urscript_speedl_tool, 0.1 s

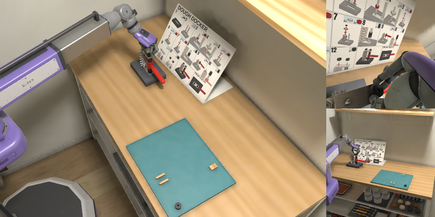R -62 1010 1159, 0 100 1, 95 1 -32, 18, tips 15 30 122, 24 62 123, 6 63 123, -8 28 64, -17 31 56. Base. Camera 1172, 0 78 63, 100 0 0

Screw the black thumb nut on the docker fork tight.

speedl(in_tool([0.000, 0.000, 0.000, -0.02, 0.02, 1.42]), a=5)
rq_move(246)
set_thumb([0.000, 0.000, 0.000])
set_index([0.000, 0.000, 0.000])
set_middle([0.000, 0.000, 0.000])
set_ring([0.000, 0.000, 0.000])
set_little([0.000, 0.000, 0.000])
set_base([0.000, 0.000, 0.00])
